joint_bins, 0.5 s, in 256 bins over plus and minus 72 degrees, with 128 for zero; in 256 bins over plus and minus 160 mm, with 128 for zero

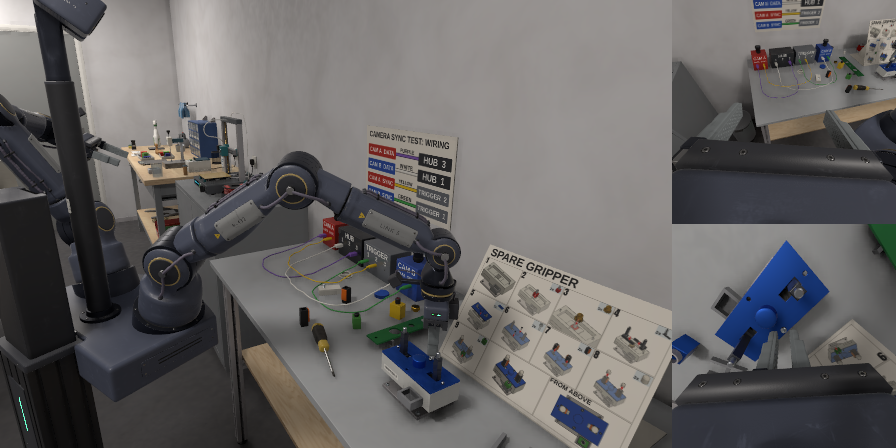R joints 60 38 -1 60 -10 65 9, 318 -701 970, -1 0 -100, 92 40 -1, 15. L joints 25 -31 -29 113 38 86 77, 250 340 1284, 69 -58 -43, -66 -75 -5, 110. Torso joints 590. Base. Camera -452 -1004 1497, 77 56 -30, 59 -81 0

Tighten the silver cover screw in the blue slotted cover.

137 129 146 128 116 130 33 34 128 128 128 128 128 128 128 255 128 128 128 128
